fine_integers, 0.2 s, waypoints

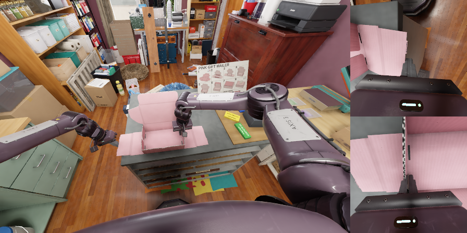R 533 -110 16, 8 0 -100, -2 100 0, 3. L 515 282 -2, 0 -38 -93, 1 93 -38, 0. Base. Head -9 49. Camera 131 -10 650, 65 -10 -75, -15 -99 0
53291,-11008,1565,-378,30606,21,265,51546,28205,-237,-169,-30828,6048,0,0,0,0,-1486,8508

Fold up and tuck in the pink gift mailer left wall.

53180,-10942,813,-421,30712,-34,352,51593,27306,1453,-216,-30660,6550,4000,1,-3,-3,-1479,8510
